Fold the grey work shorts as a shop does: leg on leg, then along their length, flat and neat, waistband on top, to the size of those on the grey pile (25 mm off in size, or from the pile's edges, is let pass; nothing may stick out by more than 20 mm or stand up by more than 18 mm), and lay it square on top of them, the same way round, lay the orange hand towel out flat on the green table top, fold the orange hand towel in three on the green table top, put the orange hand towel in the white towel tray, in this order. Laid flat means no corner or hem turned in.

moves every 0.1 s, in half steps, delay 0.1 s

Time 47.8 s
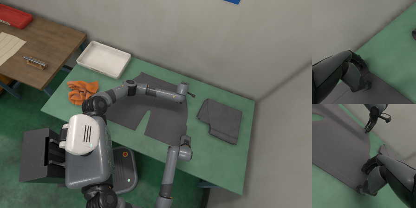C564 R563790314499600498538502593046t517516624i526578625m506578625r485578621e518745211 L575789416500600499463499407045t517484624i526422625m506422624r485421621e474741391

hold
L500510500
hold
R500510500t500501499m500499500 Lm500500501
hold
Lm500499501
R501508498497500501500
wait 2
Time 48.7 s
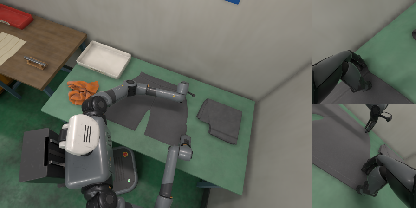C564 R563790314500600498538502593045t517516623i526578624m506578625r485578621e518745211 L575789416500600499463499407046t517485624i526422624m506422624r485421621e474741391

R502510501t500505500i500495500m500495500r500495500 L499510497t500495500i500505500m500504500r500505500
R502510504500500500500 L499510495499500502500
R502510504m500495500r500495500 L497510494t500495500m500505500r500505500
R502510504t500504500i500496500m500495500r500495500 L497510494500500500500t500496500i500504500m500504501r500505500
R504510505i500496500m500495500r500494500 L499510495t500496500i500504500m500504501r500505500
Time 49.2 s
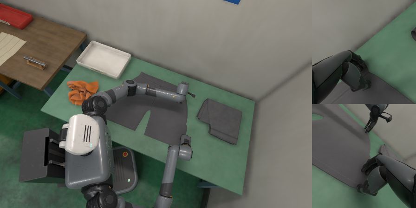C564 R564790315500600499538501593038t517520623i526574624m506573625r485573621e518745212 L574789415500600499463499407037t517480624i526427624m506426624r485427621e473741391

R503510506t500504500i500496500m500495500r500494500 L499510495t500496500i500504500m500504500r500505500
R503510506t500504500i500496500m500495500r501494500 L497510494t500495500i500504500m500505500r500505500
R504510505t500504500i500496500m500495500r501494500 L497510494t500495500i500504500m500505500r500505500
R504510505t500505500i500496500m500495500r501494500 L499510495t500496500i500504500r500505500
R504510505t500505500i500496500m500495500r501494500 L499510495t500496500i500504500m500504500r500505500
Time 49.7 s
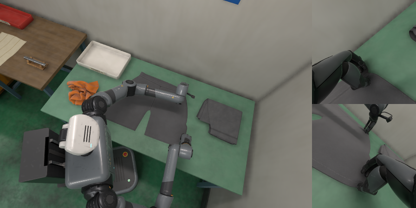C564 R564790316500600498538502593027t516523624i525568624m506566625r486563621e519745214 L574789413500600499463500407024t517474624i525433625m506433624r486435621e473742391

R503510506t500505500i500496500m500494500r501494500 L500510493t500496500i500504500m500504500r500506500
R503510506t500506500i500496501m500494500r501494500 L497510494499500502500t500496500i500505500m500504501r501506500
R503510506t501506500i500496501m500494500r501494500 L497510494t500495500i500505500m500504501r501506500
R501510505t501506500i500496500m500494500r501494499 L499510495t500495500i500505500m500504500r501506500
R504510505t500506500i499494500m500494500r501494499 L500510493t500495500i500505500m500505500r501506499
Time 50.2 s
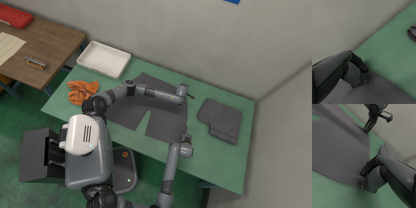C564 R565790318500600498538502593013t516529624i525560625m506557625r487552621e519745216 L573789412500600499463499407011t516467624i525440625m506439625r487444622e472742391

R504510505t500507500i499494500m500493499r500495500 L498510492t500494500i499505500m500505500r501506499
R502510504t500503499i499494500m500493499 Lt501494500i499506500m500505500r501506500
Ri499493500m500493499 L499512497t501493500i499506500m500505500
Ri499493499m500498499 Lt501492499i499507499m500505500
Rt501507499m500497498 Lt501495498i499507498m500501499
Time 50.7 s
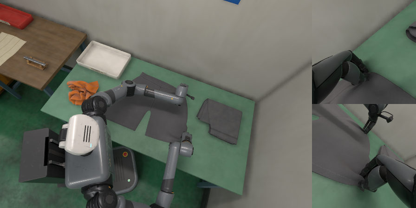C564 R565790319500600498538502593009t516527624i524553626m506552626r487548621e520744217 L573789411500600499463500407003t516464625i524445626m506444625r487451622e472742391

Rt502518496i499493497m500494497 L499510497t502483495i499510497m500505498
Rt503528491i499488494m500491496 Lt503472490i499516494m500508497
Rt504534486i499483491m500490495 L500510500t505465485i498520491m500510496
Rt504532487i499484492
Li498520491
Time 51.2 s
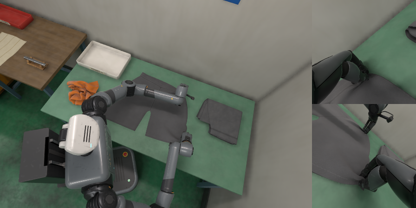C564 R565790319500600498538501593001t516533624i524550624m506550624r487548621e519745217 L572789410500600499463499407000t516462625i524447626m506445625r487452622e472742391

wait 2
R500504500 L501508503
R500500500502500501500 L501504503
R499496502m500490495 L499502502
R497492501i499485493 L499498502
R496488502 L497496501
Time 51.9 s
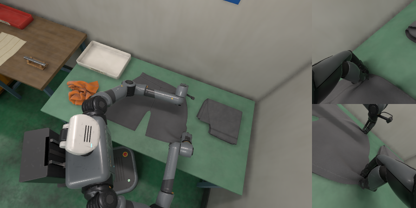C564 R565789319500600499538501593000t516534624i524550624m506551625r487548621e519745216 L572789410500600499463499407000t516462625i524447626m506445625r487452622e471742391

R496484502 L496492502
R495482501 L496490502
R495482501 L496488502502500501500
R492482502502500501500 L497488501
R491480504 L496486502
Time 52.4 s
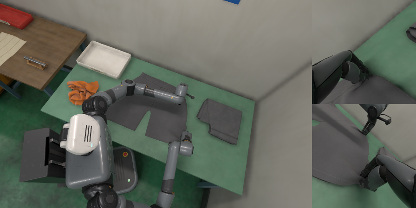C564 R564785320500600499538501593000t516534624i524549624m506551625r487548621e520743216 L571787411499600499463499407000t516462625i524447626m506445625r487452621e471742392

R489478503 L494484503
R488474505500498500500 L493484505
R483472506 L491484504
R480472507500498500500 L489482503
R477470507500498500500 L486480504
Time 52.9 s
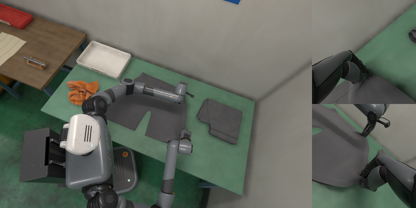C564 R560778321500600500537500593000t516534624i524549624m506551625r487548621e521742215 L570783412499600500463499407000t516461625i524447626m506445625r487452621e469741394

R473466510 L484480507
R470464512499498502500 L482480508
R467462513 L480478507
R461460515500498500500 L476476509
R459460515500496500500 L476476509
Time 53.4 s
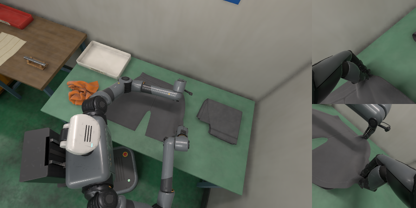C564 R553769324499600500536501593000t516534624i524549624m506551625r487548621e522740217 L565777414499600500463499407000t516461625i524447626m506445625r487452621e464740397

R456460516 L475472511
R456460516500498500500 L473474510500500500500
R456458516500498500500 L473474510
R456458516 L473474510e477486516
R456458516500498500500 L472474512
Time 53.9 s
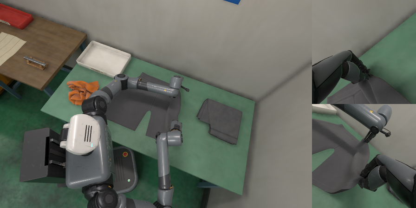C564 R540757329499600500533500594000t516534624i524549624m506551625r487548621e525738221 L557769417500600500463500407000t516461625i524447626m506445625r487452621e458737401

R455456518500496500500 L473476510
R456458516 L473476510
R459460515 L474476508
R459460515 L476476509
R456460516500498500500 L476478509
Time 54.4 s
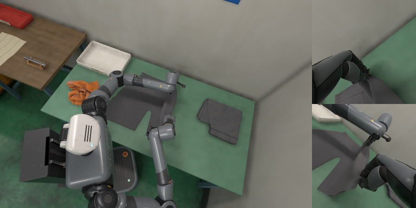C564 R530747334499600500532500595000t516534624i524549624m506551625r487548621e527734228 L551764419499600500463499407000t516461625i524447626m506445625r487452621e452735405

R459462515 L476478509
R460464514 L476480509
R462466513 L479478508
R464468514500498500500 L480480507
R465470512 L480482507
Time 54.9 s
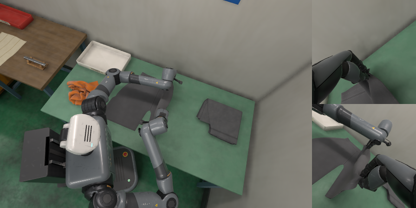C564 R519737338500600500531500595000t516534624i524549624m506551625r487548621e529729236 L545758422499600500463499407000t516461625i524447626m506445625r487452621e447733407

R465472512 L480484507
R468474511 L482486508
R471476511 L484486507
R474478508499498502500 L485488505e483488506
R476478509 L485488505
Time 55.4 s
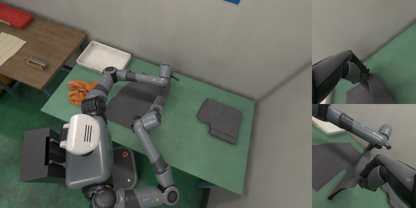C564 R510729342499600500530500595000t516534624i524549624m506551625r487548621e530725243 L540754424499600500463499407000t516461625i524447626m506445625r487452621e442730408

R479480508 L485488505
R480484507 L488490505
R481486505 L491492504
R483486506 L492492502
R485486505 L491492504
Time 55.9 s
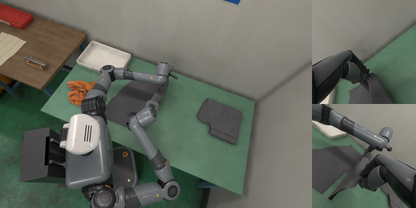C564 R505725344499600500530500595000t516534624i524550624m506551625r487548621e530722248 L537751425499600500463499407000t516461625i524447626m506445625r487452621e440729409

R486486504 L491494504
R486488504 L492494502
R486490504500498500500 L492494502
R492494502
hold
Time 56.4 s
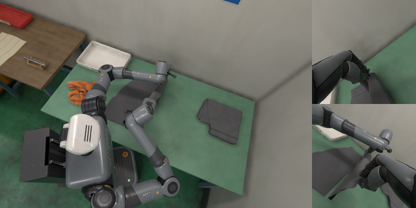C564 R502722345499600500529500596000t516534624i524550624m506551625r487548621e530720251 L535750426499600500463499407000t516461625i524447626m506445625r487452621e438728409

hold
hold
hold
hold
hold
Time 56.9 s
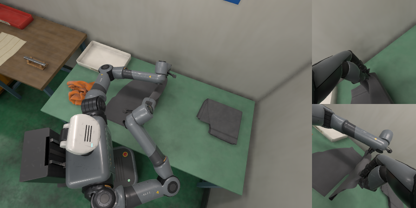C564 R502722345499600500529500596000t516534624i524550624m506551625r487548621e530720251 L535750426499600500463499407000t516461625i524447626m506445625r487452621e438728409

hold
hold
hold
hold
hold
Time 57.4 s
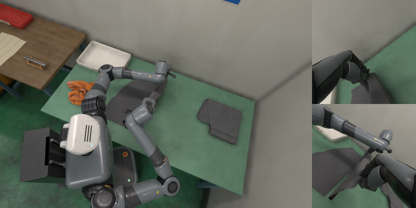C564 R502722345499600500529500596000t516534624i524550624m506551625r487548621e530720251 L535750426499600500463499407000t516461625i524447626m506445625r487452621e438728409

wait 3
R498500499 L498498499499500497500
R496500500 L496500500499500495500
R495500501 L495500501498500492500
R495502501 L495500501497500489500
R495502501 L495502501495500488500
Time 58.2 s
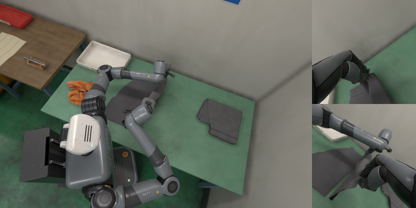C564 R501723345499600500529500596000t516534624i524550624m506551625r487548621e529721252 L534750426506600497463500407000t516461625i524447626m506445625r487452621e435730409

R495502501 L494504503495500488500
R493504500 L491504504495500485500
R492504502500502500500 L489504503492500482500
R489504503 L489504503492502479500
R489506503 L488504505493500477500
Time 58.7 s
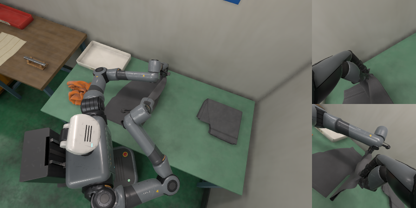C564 R499724346499600500530500595000t516534624i524550624m506551625r487548621e529721253 L532751427520598491462499407000t516461625i524447626m506445625r487452621e426735406

R487508502 L486506504492500474500
R487506502 L486508504492500474500
R489506503501500498500 L486508504491500476500e460532474
R489506503 L486506504489500475500e461530472
R489506503 L486506504490500473500
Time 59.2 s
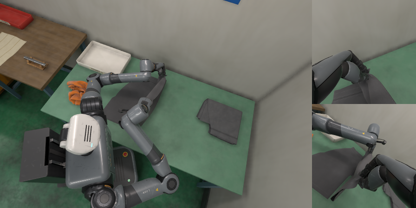C564 R496726347500600500530500595000t516534624i524550624m506551625r487548621e529721254 L529753428544588481462500407000t516461625i524447626m506445625r487452621e416744400

R489506503 L488506505493500477500
R489506503500502500500 L488506505493500480500
R492504502 L489506503493500480500
R493504500 L492506502494500483500
R493504500 L494504503495500485500
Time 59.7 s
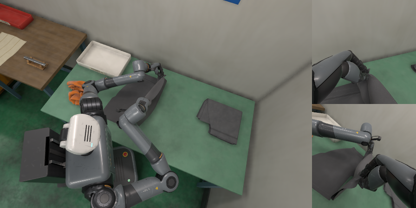C564 R494728348500600500531500595000t516534624i524550624m506551625r487548621e528721255 L527754429558578477462500407000t516461625i524447626m506445625r487452621e409752392

R495502501 L495504501495500488500
R495502501 L495504501496500491500
L496502500496500491500
R497500501 L496502500498500492500
Rt504530487
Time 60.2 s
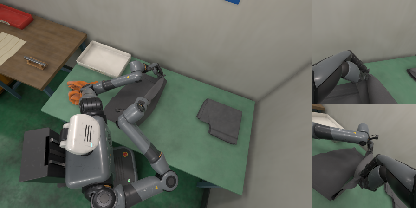C564 R492728349500600500531500595000t516534624i524549624m506551625r487548621e528722256 L526755429565571474462501407000t516461625i524447626m506445625r487452621e406755388

R498500499
hold
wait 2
R499500502 L499498502 B500500499
L498500503500498500500 B499500497
R501498503 L498500503 B498500494
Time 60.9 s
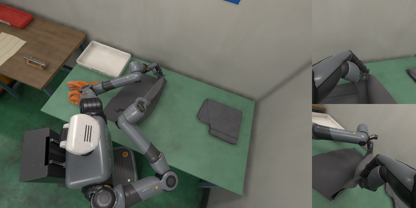C564 R492729349500600500531500595000t516534624i524550624m506551625r487548621e528722256 L526755429565571474462501407000t516461625i524447626m506445625r487452621e406755387

R501498503500498500500 L495500504 B498500491
R501498503 L494498506500498500500 B498500489
R501500505500496500500 L492498509 B497500488
R499500509500496500500 L489498515500496500500 B496500486
R496498511500496500500 L484500516500494500500 B496500484
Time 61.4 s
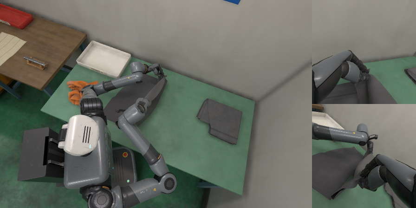C564 R494729347500600500532500595000t516534624i524550624m506551625r487548621e525721252 L529755427565571473461501408000t516461625i524447626m506445625r487452621e408755388

R493498512500494500500 L480500518500494500500 B495500483
R494498515500494500500 L479500520500494500500 B495500481
R494500518500494500500 L477498524500494500500 B495500480
R494500518500492500500 L476500525500494500500 B494500478
R494500518502492501500 L472500528500492500500 B494500478
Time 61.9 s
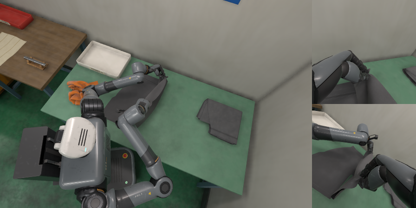C564 R495729346500600500534500594000t516534624i524550624m506551625r487548621e519720248 L531755426565571471459500409000t516461625i524447626m506445625r487452621e410755387

R493498519502492501500 L467498529500492500500 B494500477
R492498521500492500500 L467498529500492500500 B494500477
R491498523500492500500 L467500532500492500500e480494495 B493500476
R489500523500490500500 L466500534500490500500e477494496 B493500476
R490500522500490500500 L465498533500490500500 B493500476
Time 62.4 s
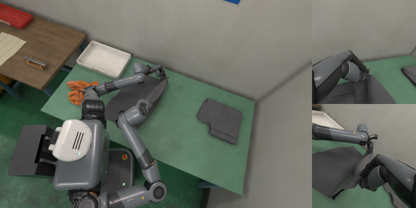C564 R495728346500600500534500594000t516534624i524550624m506551625r487548621e512719244 L532755425564571471459500409000t516461625i524447626m506445625r487452621e411754386

R490500522500492500500 L465498533500490500500 B494500476
R491498523500492500500 L465498533500490500500 B494500476
R491498523500490500500 L465500533500490500500 B494500477
R489498523502490501500 L465500533500492500500 B494500479
R490500522502492501500 L465500533500492500500 B494500480
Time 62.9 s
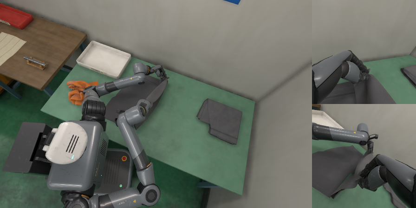C564 R495728345500600500534500594000t516534624i524550624m506551625r487548621e504717242 L532755424564571471459500409000t516461625i524447626m506445625r487452621e411754384

R490500522501492498500 L466500531500492500500 B495500481
R491498520501492498500 L468498530502492501500 B495500482
R492498518500492500500 L470500527502492501500 B496500484
R491500516500492500500 L472500525500492500500 B496500485
R491500516500494500500 L473500523500494500500 B497500487
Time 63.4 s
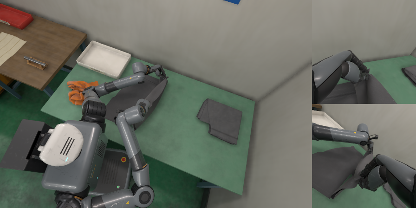C564 R494728346500600500533500594000t516534624i524550624m506551625r487548621e498716241 L530755426565571472460500408000t516461625i524447626m506445625r487452621e411754383

R492500514500494500500 L475498523500494500500 B497500489
R492498514502494501500 L477498519500494500500 B498500492
R491498511502496501500 L481500517500496500500e486494496 B498500494
R493498508500498500500 L483500513500496500500e487494499 B499500496
R494500506500498500500 L485500510
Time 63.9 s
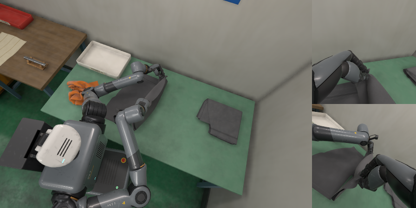C564 R493728347500600500532500595000t516534624i524550624m506551625r487548621e495716241 L528755428565571473461500408000t516461625i524447626m506445625r487452621e409753382

R494500506500496500500 L489500507500498500500 B499500500
R500500504 L494498506
R502498501 L498498503 B497500501
R505498499 L504500500 B496500500
R508498498 L510500499 B495500500
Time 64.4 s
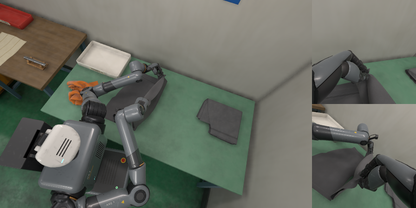C564 R492728348500600500531500595000t516534624i524550624m506551625r487548621e494715242 L526755429565571473462500408000t516461625i524447626m506445625r487452621e408753382

R511500497 L513498498 B494500500
R515500497 L515498497 B492500500
R517498498 L516500496 B491500500
R518498497 L516500496 B490500500
R519500495 L521498496 B490500500
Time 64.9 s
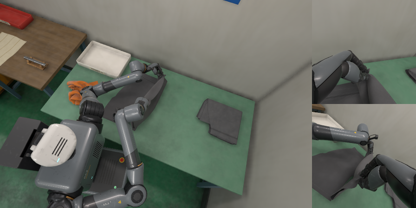C564 R492728349500600500531500595000t516534624i524549624m506551625r487548621e490715242 L526755429565571473462500408000t516461625i524447626m506445625r487452621e407753384

R522500494 L524498495 B489500500
R525498496 L525500496 B488500499
R528498496 L526500495 B486500499
R526498495 L526498495 B485500499
R527498493 L528498496 B485500500
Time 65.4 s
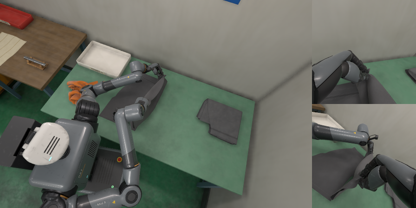C564 R493728348500600500531500595000t516534624i524550624m506551625r487548621e484715242 L527755429565571473462500408000t516461625i524447626m506445625r487452621e407754387

R528500496 L528498496501498498500 B485500500
R531500495 L530500497 B484500500
R531500495 L531500495 B484500499
R531498495 L534496494 B484500499
R532498493 L534498494 B483500499
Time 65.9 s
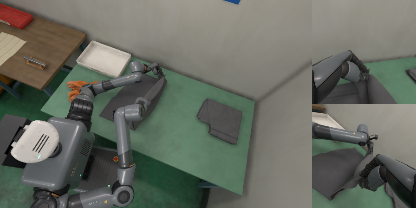C564 R493728348500600500531500595000t516534624i524550624m506551625r487548621e476714242 L527755429566571473462500407000t516461625i524447626m506445625r487452621e406755390

R535498492 L534500494e526494511 B483500500
R533498496 L531500495 B483500500
R533498496 L531498495 B483500500
R533500496 L533498496 B483500499
R534500494 L534498494 B483500499
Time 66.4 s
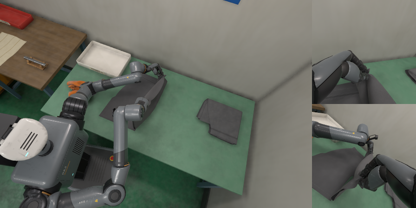C564 R493728348500600500531500595000t516534624i524550624m506551625r487548621e467713244 L527755429566571473462501408000t516461625i524447626m506445625r487452621e404754393

R532498493 L534500494 B483500499
R529498494 L531498495 B484500500
R531498495 L528500496 B484500500
R530500497 L528500496 B485500500
R528500496 L528500496 B485500500
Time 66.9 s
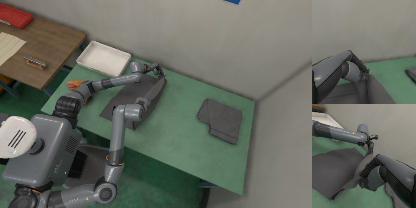C564 R493728348500600500531500595000t516534624i524550624m506551625r487548621e458712246 L527755428565571473462500408000t516461625i524447626m506445625r487452621e404753395

R526500495 L528498496 B486500500
R524498495 L525498494 B487500500
R524498495 L524498495 B487500499
R524498495 L521500496 B488500500
R521498496 L520498498 B489500500
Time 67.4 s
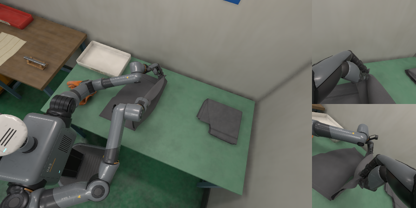C564 R493728348500600500531500595000t516534623i524550624m506551625r487548621e451710248 L527755428565571473462501408000t516461625i524447626m506445625r487452621e403753396

R518500497 L518498497 B491500500
R516500496 L516500496 B492500500
R514500496 L515500497 B493500500
R511498497 L513498498 B494500500
R508498498 L508498498e507492504 B495500500
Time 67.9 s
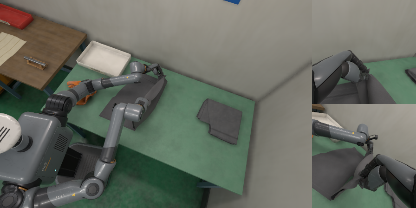C564 R493729348500600500531500595000t516534623i524550624m506551625r487548621e446709250 L527755428566571473462501408000t516461625i524447626m506445625r487452621e403752397

R508500498 L505500499 B496500500
R505500499 L504500500 B497500500
Rm500489494
R499498502 L498498503
L496498502 B500500501
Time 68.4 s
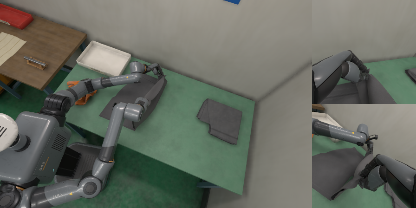C564 R493728348500600500532500595000t516534623i524550624m506551625r487548621e445709251 L527755428565571473462501408000t516461625i524447626m506445625r487452621e402751397

B500500503
R501500498 L501500498 B500500505
R502500497 L503498495 B499500507
R504500493 L507498492 B499500508
R503498490500502500500 L510498487500502500500 B500500509
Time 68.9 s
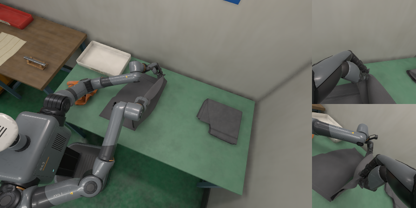C564 R492729350500600500530500595000t516534623i524550624m506551625r487548621e445709252 L525755431566571474463501407000t516461625i524447626m506445625r487452621e401751398

R505498487 L515500483 B500500510
R508498482500504500500 L518500481500504500500 B500500512
R509498480500504500500 L519500479500504500500 B500500513
R509498480500504500500e505498480 L521498475500504500500 B500500515
R510500478500504500500 L525500473500504500500 B499500516
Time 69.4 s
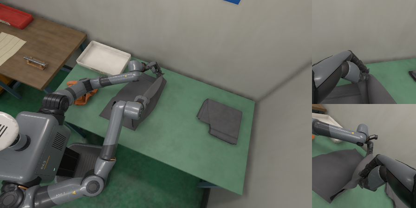C564 R491728351500600500529500596000t516534623i524550624m506551625r487548621e448709252 L523755432566571475464500407000t516461625i524447626m506445625r487452621e400752399

R512500475500506500500 L529498470500506500500 B499500517
R513500470500506500500 L532498465500506500500 B499500517
R514498469500506500500 L533498464500506500500 B500500518
R516498468499508502500 L535500460500508500500 B500500519
R517500466499508502500 L537500461500508500500 B500500521
